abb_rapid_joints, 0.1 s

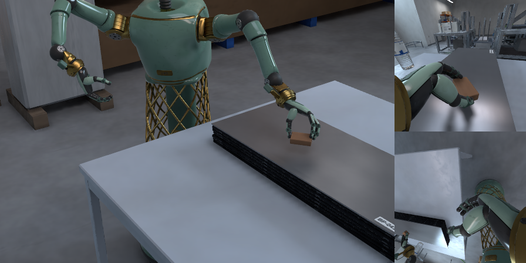R joints 139 33 10 96 18 -53 71, 409 -113 205, 6 99 -12, -6 -11 -99, 40, tips 13 13 105, 18 65 105, 4 66 106. L joints 123 34 -22 81 8 22 50, 484 510 122, 68 0 -74, -9 -99 -8, 53, tips 12 -9 104, 18 -72 106, 3 -78 105. Torso joints 613. Camera 1995 542 904, -87 -20 -45, -20 98 -4
T_ROB_R: MoveAbsJ [138.9,33.0,10.0,96.2,17.9,-52.8,70.6], vmax, fine, tool0;
T_ROB_R: g_MoveTo 39.9;
T_ROB_R: Set_thumb [12.8,13.1,104.8];
T_ROB_R: Set_index [18.1,65.4,105.3];
T_ROB_R: Set_middle [3.7,65.8,105.6];
T_ROB_L: MoveAbsJ [122.5,34.0,-21.9,81.3,8.4,22.3,49.7], vmax, fine, tool0;
T_ROB_L: g_MoveTo 53.2;
T_ROB_L: Set_thumb [12.2,-9.1,104.5];
T_ROB_L: Set_index [17.6,-72.2,105.6];
T_ROB_L: Set_middle [3.2,-77.6,105.3];
Set_torso [612.8];

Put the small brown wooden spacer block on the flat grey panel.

T_ROB_R: MoveAbsJ [138.8,33.0,10.0,96.1,17.9,-52.8,70.5], vmax, fine, tool0;
T_ROB_R: g_MoveTo 39.8;
T_ROB_R: Set_thumb [12.8,12.9,104.8];
T_ROB_R: Set_index [18.1,64.6,105.5];
T_ROB_R: Set_middle [3.7,65.9,105.6];
T_ROB_L: MoveAbsJ [114.0,35.0,-23.8,65.4,15.4,12.9,50.7], vmax, fine, tool0;
T_ROB_L: g_MoveTo 38.2;
T_ROB_L: Set_thumb [14.2,-36.1,98.5];
T_ROB_L: Set_index [16.6,-57.2,103.6];
T_ROB_L: Set_middle [3.7,-62.9,103.3];
